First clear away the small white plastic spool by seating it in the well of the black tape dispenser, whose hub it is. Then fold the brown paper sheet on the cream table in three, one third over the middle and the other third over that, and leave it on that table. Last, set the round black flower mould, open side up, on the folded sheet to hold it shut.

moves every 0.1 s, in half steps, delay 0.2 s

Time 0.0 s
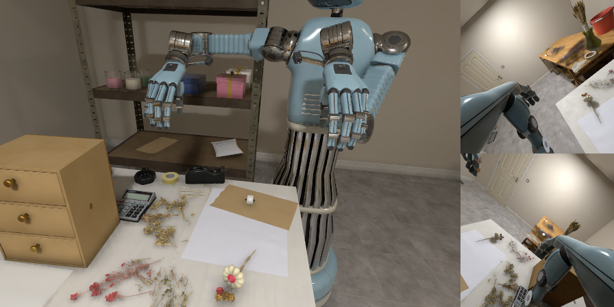C525 R464555423500600500486500401108t516523626i525655627m507655627r489656622l472656603e474511535 L558547380500600500514500599108t516477626i525345627m507345627r489344622l472344603e601563438

hold
Li499500500m500502500
Li497500500m499522502r500512503l500503502
Li494500500m498556492r499548501l502530515
Li493500500m500573472r500579478l507572508
Li494500500m502562455r501577450l509588473
Li497500500r502545454l505562449
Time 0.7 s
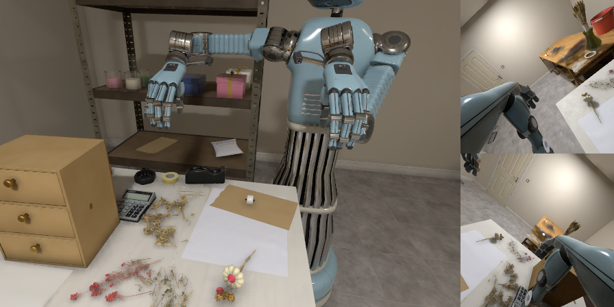C525 R464555423500600500486500401108t516523626i525655627m507655627r489656622l472656603e474511535 L558547380500600500514500599096t516477626i521345627m505384626r488375626l473361613e601563438

Lr501514475l502525456
Lt500500499m500503493r501502495
Lt500501499r501501497
L494508506t500494501i500509500r501501494l501500494e504504501
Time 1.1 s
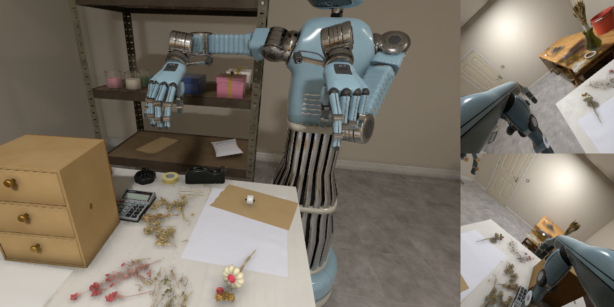C525 R464555423500600500486500401108t516523626i525655627m507655627r489656622l472656603e474511535 L558547380500600500514500599073t516477627i516345627m507431584r490436577l479439569e601563438

L476534527t500490500i500512500e522514501
L461560545i500512500e536522500
R503498501 L456572551500502500500t500489500i500512500e539520497
L454572552t500491500i500512500e533514493
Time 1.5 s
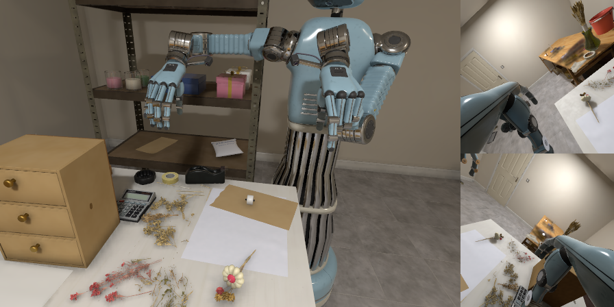C525 R463555423500600500486500401108t516523626i525655627m507655627r489656622l472656603e474510535 L553554386500600500514500599056t516466627i516356627m507431581r491437572l479439563e605565438

L455572554i500512500e528506488
L455572554503502501500t500495499i500512500e521498486
L454572552t500495498i500505500e512492485
L454570552t500492500i500505500e501488485
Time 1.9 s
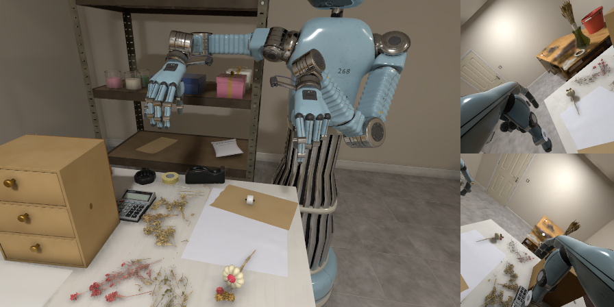C525 R464555423500600500486500401108t516523626i525655627m507655627r489656622l472656603e474511535 L543570397501600499515501599041t516459628i516371627m507431581r491437572l479439563e611567436

L455572554t500492500i500501500e492486484
L455570554503502501500t500499500i500505500m500500498r499500498l501500499e485482486
L454570552t499495500i500501500m500500501r499500500l501500500e475478490
L454570552t499499500i500501500m500501500e468476492
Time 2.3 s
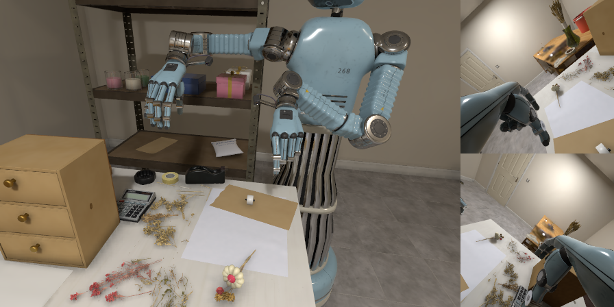C525 R464555423500600500486500401108t516523626i525655627m507655627r489656622l472656603e474511535 L533586409500600499515501599032t517451628i516375627m507431581r491437571l479439563e610564433

L458572549500502500500t499496500i500502500m500501498r500500498l501500498e463476496
L465570540t500499500i500499500m500501500r500499500l501500500e466476499
L481568524503502501500t500498500i500502500m500501498r500499499l501500499e480480496
L494558508t500497500i500498500m500500501r500499501l501500501e494494500
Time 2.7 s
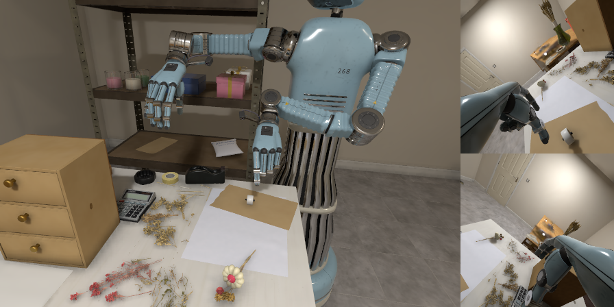C525 R464555423500600500486500401108t516523626i525655627m507655627r489656622l472656603e474511535 L524600418501600499516501599029t516450628i516377627m507431581r490438570l479439562e602559432

L500532500r500500501e503502501
hold
hold
hold
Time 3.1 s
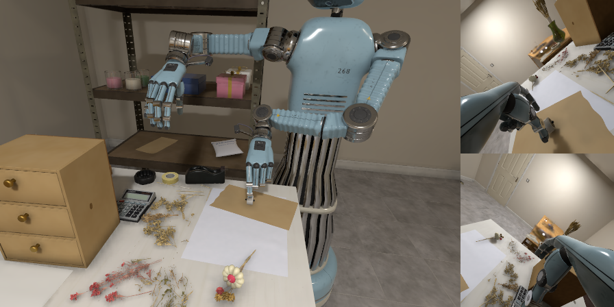C525 R464555423500600500486500401108t516523626i525655627m507655627r489656622l472656603e474510535 L523610420500600500517500599028t517448628i516376627m507431582r491437572l479439562e601558432

Lt499499500
L500504500t499495500i500505500
L499524498500498500500
L499540496i500505500
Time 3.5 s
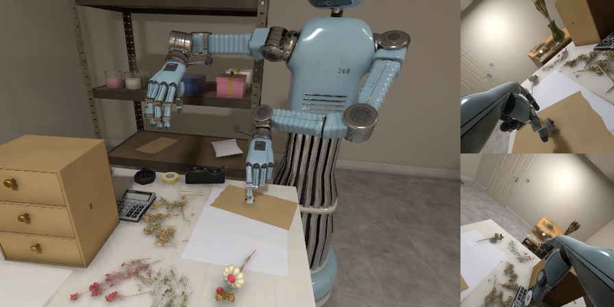C525 R464555423500600500486500401108t516523626i525655627m507655627r489656622l472656603e474510535 L523611420500600500517500599025t516446628i516378627m507430582r491437572l480439563e601558432

L501544497500498500500t500496499
L502536499t500499500i500502500m500501499r500500499
L500518500i500501500m500501500r500499500
Lt499499500i500502500m501501499
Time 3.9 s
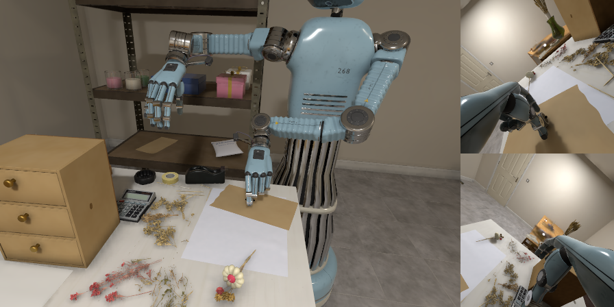C525 R464555423500600500486500401108t516523626i525655627m507655627r489656622l472656603e474510535 L523619419500600500515500599020t517443628i516382627m506430582r491437571l480439563e601561436

Lt499500500i500499500m501501500
Li500501500m500501499r499500500
Lt500496499i500505500m500501500
Li500505500
Li500505500
Lt499495499i500505500
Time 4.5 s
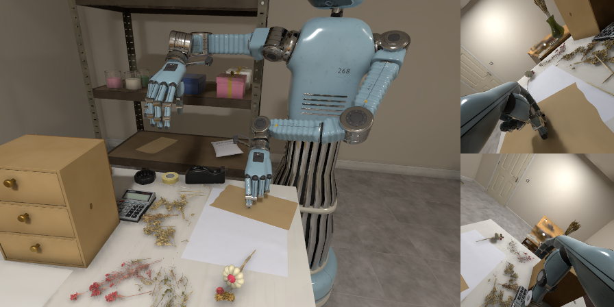C525 R464555423500600500486500401108t516523626i525655627m507655627r489656622l472656603e474510535 L523619419500600500515500599018t517442627i516385627m507431582r490437572l479439563e601561436

Lt499495499i500505500
Lt499495499i500505500
Lt499500500i500501500
Lt499498500i500504499m500501499r500500499l501500499
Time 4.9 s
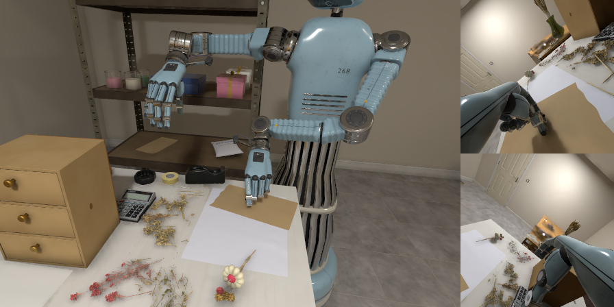C525 R464555423500600500486500401108t516523626i525655627m507655627r489656622l472656603e474510535 L523619419500600500515500599009t517436627i516390627m507431582r490437572l479439563e601561436

Lt499496500i501507499m500501496r500500496l501500496
Lt499493499i501508498
Lm500501496r500500496l501500496
Lt499493499i501508499m501501496r500500496l501500497
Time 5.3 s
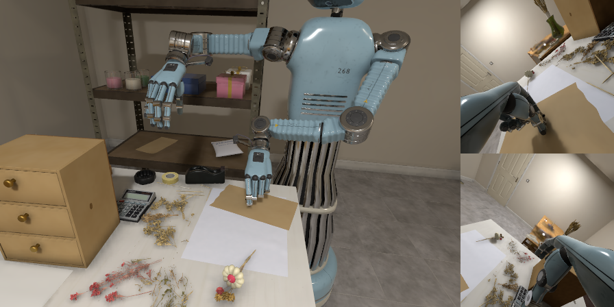C525 R464555423500600500486500401108t516523626i525655627m507655627r489656622l472656603e474510535 L523619419500600500515500599007t517435627i516391627m507431580r491437569l479439560e601561436

Lm501501496r500500496l501500497
Lm501501496r500500496l501500497
Li501509498r499500496l500500497
L502490499
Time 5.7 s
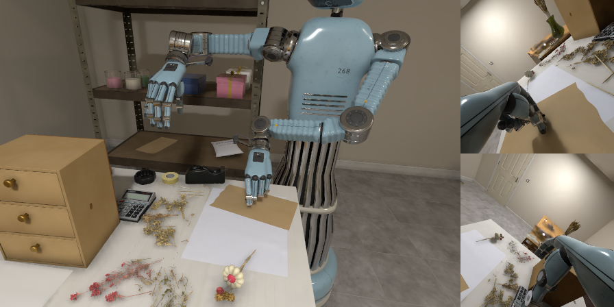C525 R464555423500600500486500401108t516523626i525655627m507655627r489656622l472656603e474510535 L523619419500600500515500599006t517434627i516391627m507431580r491438564l479439556e601561436

L502460499r499500496l500500497e499486484
L499434503e495478479
L490424508r500499498l500499497e482466479
L486432513500504500500e474454475
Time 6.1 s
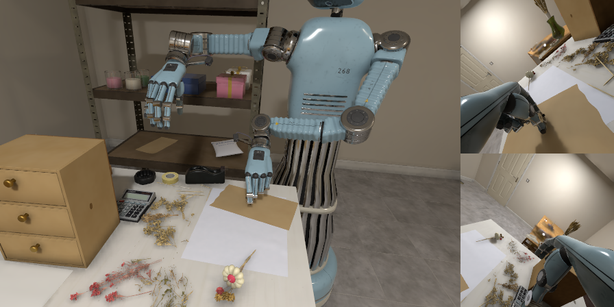C525 R464555423500600500486500401108t516523626i525655627m507655627r489656622l472656603e474511535 L522612419500600500516500599006t517434627i516391627m507431579r490438560l478439553e600559433

L481456517500516500500r500498499e484456472
L477480519499528498500e496470476
L474492522500534500500e500482483
L467494526500534500500r499498499
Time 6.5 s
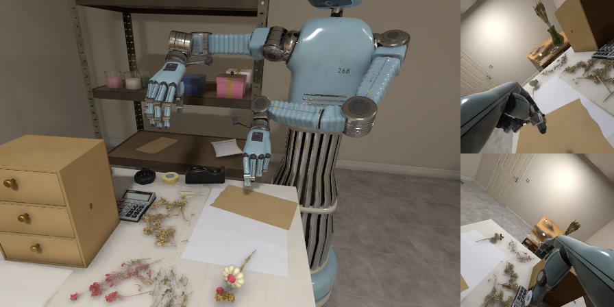C525 R464555423500600500486500401108t516523626i525655627m507655627r489656622l472656603e474511535 L518602423500600500527500596006t517434627i516391627m507431579r491437559l478438551e597550428

L464496530500534500500
L462498532501536502500
L462498532501536502500
L464498530500534500500
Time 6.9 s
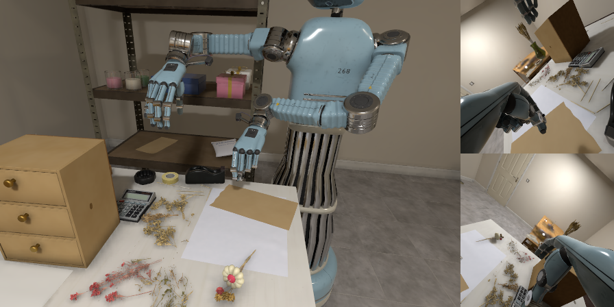C525 R464555423500600500486500401108t516523626i525655627m507655627r489656622l472656603e474511535 L510601429500600499551500586006t517434627i516391627m507431579r490435558l478438551e597548426

L462498532500534500500
L462498532503536501500e493482492
L462498530503536501500
L464498530501534502500
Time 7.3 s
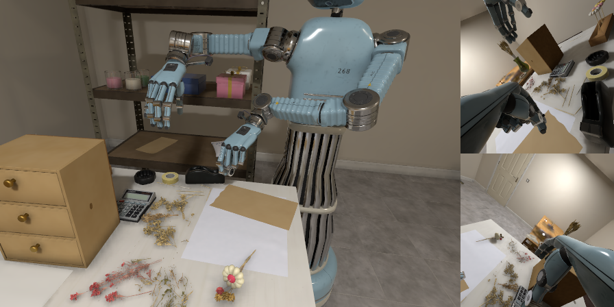C525 R464555423500600500486500401108t516523626i525655627m507655627r489656622l472656603e474511535 L503601435501600499569500572006t517434627i516391627m507431579r490435558l478438551e595545425

L462496530501534502500
L462498530501536502500
L462498530501536502500
L462496532501534502500
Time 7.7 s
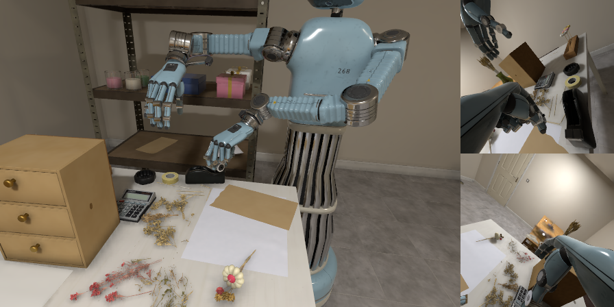C525 R464555423500600500486500401108t516523626i525655627m507655627r489656622l472656603e474511535 L494601441500600500586500552006t517434627i516391627m507431579r490435558l478438551e593541425

L462496532500534500500e478474503
L464498530500536500500e476470504
L465500527503536501500e479472505
L472504522503530501500e482484508
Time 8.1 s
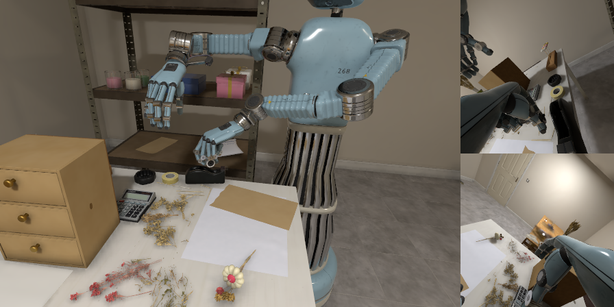C525 R464555423500600500486500401108t516523626i525655627m507655627r489656622l472656603e474510535 L486601448501600499596499527006t517434627i516391627m507431579r490435558l478438551e588536426

L480520515501518502500e489514517
L487532511501508502500e497534522
L495522504e501526515
hold
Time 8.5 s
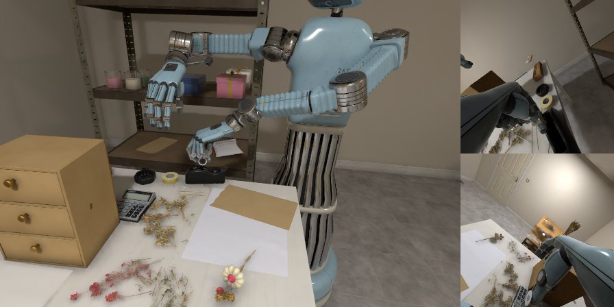C525 R464555423500600500486500401108t516523626i525655627m507655627r489656622l472656603e474511535 L480604453501600500600499509006t517434627i516391627m507431579r490435558l478438551e585537429

hold
hold
L503508501
L503518503e506522511
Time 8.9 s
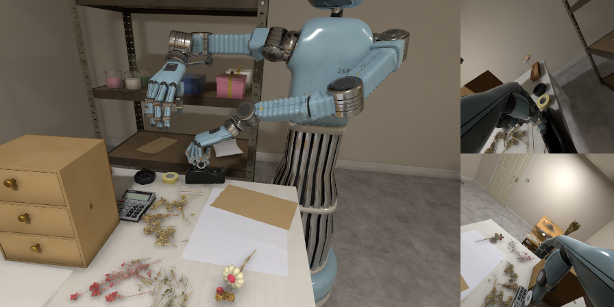C525 R464555423500600500486500401108t516523626i525655627m507655627r489656622l472656603e474511535 L480605453500600500600500508006t517434627i516391627m507431579r490435558l478438551e586538429

L503520503e506528513
L503518501e506524511
L501516502e503518509
L500514500
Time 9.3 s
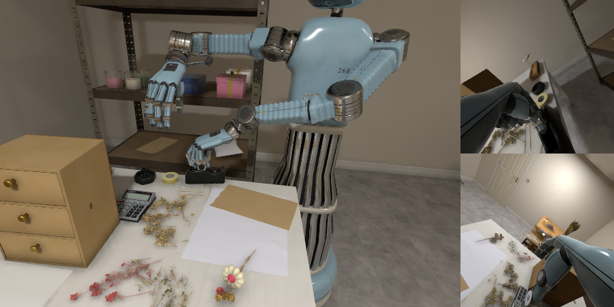C525 R464555423500600500486500401108t516523626i525655627m507655627r489656622l472656603e474511535 L480610453500600500600500508006t517434627i516391627m507431579r490435558l478438551e587543432

L502514499
L503514501
hold
hold
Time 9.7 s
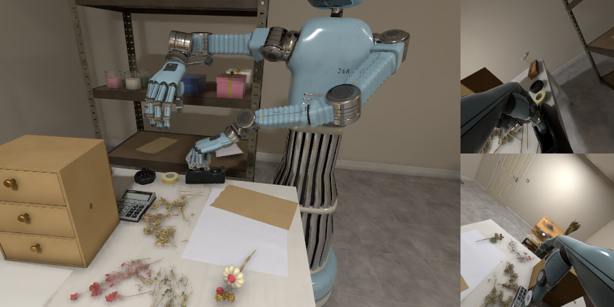C525 R463555423500600500486500401108t516523626i525655627m507655627r489656622l472656603e474511535 L480612453500600500600500508006t517434627i516391627m507431579r490435558l478438551e587545433

hold
Lt498496499i501507499m500501497
Lt499499500i500502500m500500499
Lt500501500i500499500m500501500
Lt501503500i500496500m501500500
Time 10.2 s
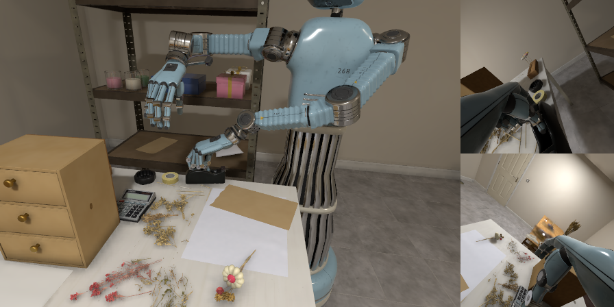C525 R464555423500600500486500401108t516523626i525655627m507655627r489656622l472656603e474511535 L480613454500600500600500508006t517434627i516391627m507431579r490435558l478438551e587545433

Lt500505500i500495500r500500501l500500501
Lt499506500i500493500m500500501r500500502l500499503
L500500500i500496500r500501508l501502507
Lt498503500r500501506l502502508
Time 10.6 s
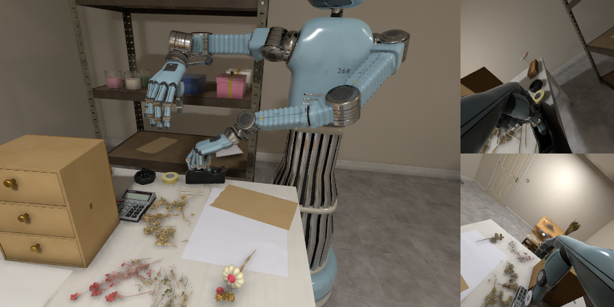C525 R464555423500600500486500401108t516523626i525655627m507655627r489656622l472656603e474511535 L480613454500600500600500508011t518437627i516386627m507432580r490436558l478438551e587545433

Lt498500500r501503506
Li501499500r500502505l501500502
Lr500501505l501500502
Lt499500500r500500503l501500502
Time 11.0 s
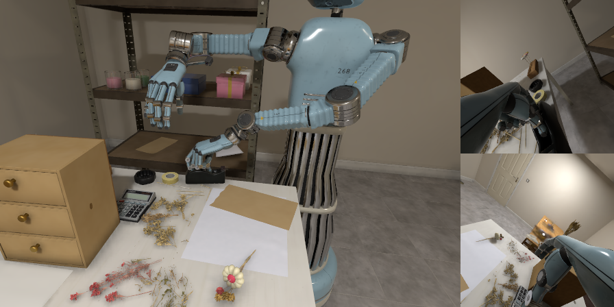C525 R464555423500600500486500401108t516523626i525655627m507655627r489656622l472656603e474511535 L480613454500600500600500508015t517439627i516384627m506432581r491438566l479440560e587545433

Li500498500r500499502
Lr500499502l501500502
Ri499500500m500497501
Ri497500500m499472501r499486504l500496503
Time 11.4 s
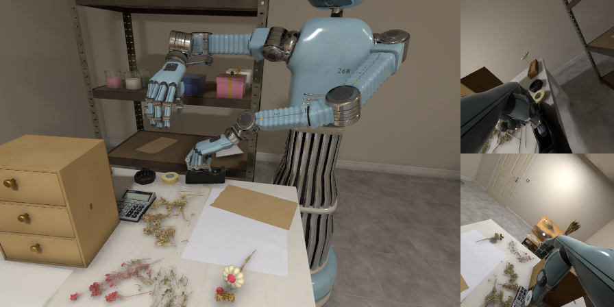C525 R464555423500600500486500401108t516523626i525655627m507655627r489656622l472656603e474511535 L480613453500600500600500508014t517439627i517384627m506432581r491438570l479440562e587545433

Ri494500500m499439489r499447499l502470515
Ri493500500m500426467r501418474l507425506
Ri494500500m501445460r502426450l508412472
Rm501474470r502460457l506438446
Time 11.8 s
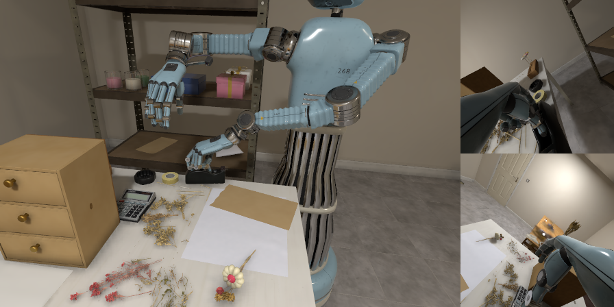C525 R464555423500600500486500401094t516523626i521655627m506611624r488622626l473638614e474511535 L480613454500600500600500508015t517439627i517384627m506432581r491438571l479440563e587545433

Rm501492487r501488477 Li499498501
Rt500500499m501496491r501498495l501498481
Rt500499499r501499497
Rt500505501i500491500r500499494l501500497 L500492500t499509501i500489500
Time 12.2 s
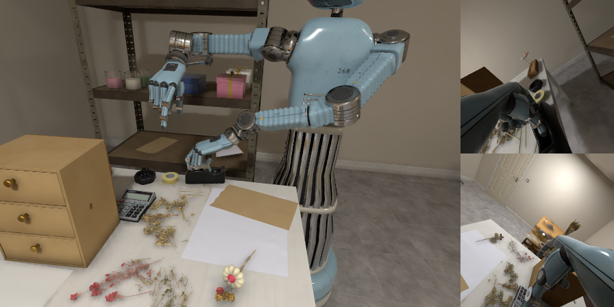C525 R464555423500600500486500401074t516523627i516655627m507571587r490564578l479560566e474511535 L480613454500600500600500508015t517439627i516383628m506432581r491438571l479440563e587545433

Rt500510500i500488500 L500464500t499518500i500474498
Ri500488500r500500496 L503440497t500518500i501474498m501499500
Rt500508499i500495500 L512434492501496502500t500515499i501485498
Ri500495500 L520446485503490503500i501500500
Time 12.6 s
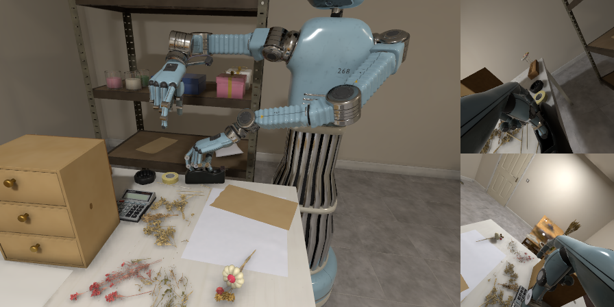C525 R463555423500600500486500401060t516531627i516645627m507569582r490563573l480561563e474511535 L480608454500600500600500508034t516450628i516366628m506432581r491438571l479440563e587542430

Ri500496500 L525468481508480506500t499504500i500505501e531508479
L528488478511472509500t499502500
Rt500504499 L535498473512468511500
R506508498 L540504469512468511500e547534490
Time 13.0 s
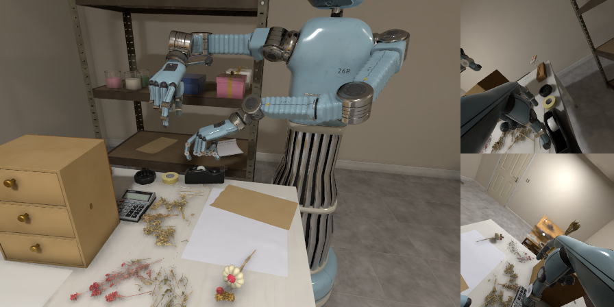C525 R464555423500600500486500401052t516535627i516639627m507569581r491563572l480561562e474510535 L485598450495600505597504522047t516460628i517361627m507431581r491438571l479440563e594544426

R523532494500496500500i500497500 L542504469512468511500e542524487
R537556489498492501500t500501500i500499500 L542504469512468511500e545530495
R543566489498492501500t500502500i500497500 L542506469512468511500e546540503
R545566489498492501500i500501500 L543506470512468511500
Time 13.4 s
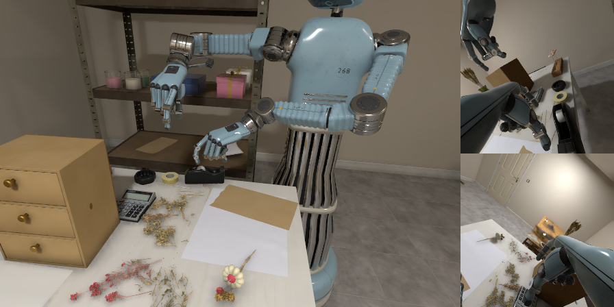C525 R467560422500600500488500401049t516537627i516637627m507569581r491563572l480561562e473511534 L492598444486598511590508543048t516460627i516361627m507431581r491438571l479440563e604552424

R543566489498492501500t500502500 L543506470512468511500
R543564489498492501500 L540504469512468511500
R543566489497492499500 L541506471511468509500
R543566489497492499500 L541510473512468511500
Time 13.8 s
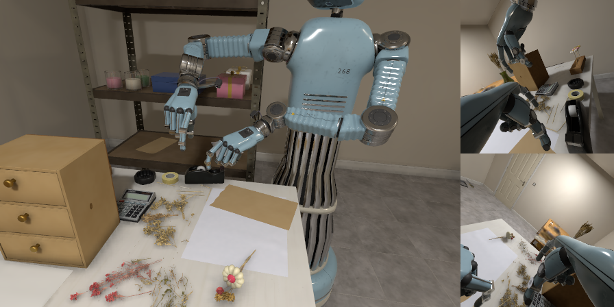C525 R477576419500600499495499400047t516539627i516638627m507569581r491563572l480561562e472517531 L502599437473595516574510566048t516460627i516361627m507431581r491438571l479440563e614561427

R543566489498492501500 L545514470515470512500e543532521
R543566489498492501500 L553522463517472513500e555528517
R542566487499492498500 L567538454519476517500e580528517
R543566489499490498500 L577550448519480519500e599536529
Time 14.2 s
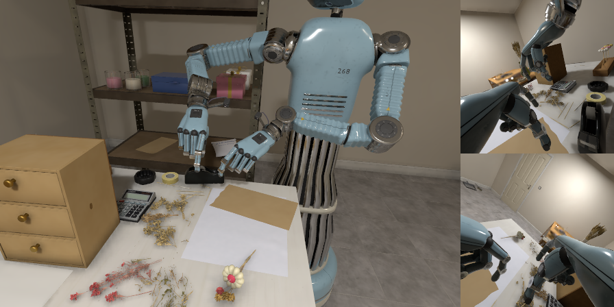C525 R486591417500600498501498400047t516540627i516638627m507569581r491563572l480561562e473529527 L511602430461590518556508582048t516460627i516361627m507431581r491438571l479440563e624568431

R543564489498490501500 L581556447522482520500
R541564490498492501500 L575556453520484521500
R537564491498494501500 L550554468513488514500
R530562494498494501500 L526550485507492508500
